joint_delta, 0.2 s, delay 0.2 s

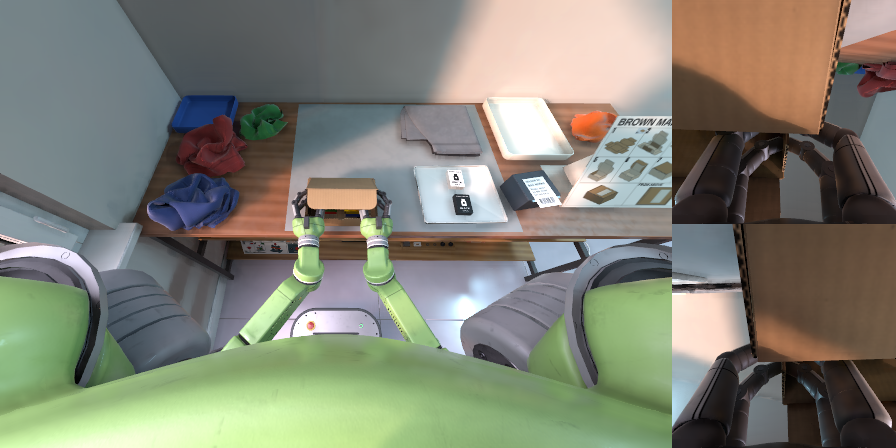R joints -26 -36 19 101 -94 -31 22, 495 -119 106, 100 -1 -1, 1 100 1, 0, tips 18 -7 145, 18 5 145, -18 4 145, -18 -8 144. L joints -37 -27 9 105 -81 -45 19, 495 85 106, 100 4 -2, -4 100 -5, 0, tips 18 8 143, 18 -4 142, -18 -5 143, -18 7 143. Torso joints 700. Base. Head 0 64. Camera 92 0 726, 44 0 -90, 0 -100 0

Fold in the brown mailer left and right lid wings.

R526497494507462550492500t500529480i500461469m500461468r500537473 L518492500505479539478500t500478486i500528481m500532477r500467475 B500500500
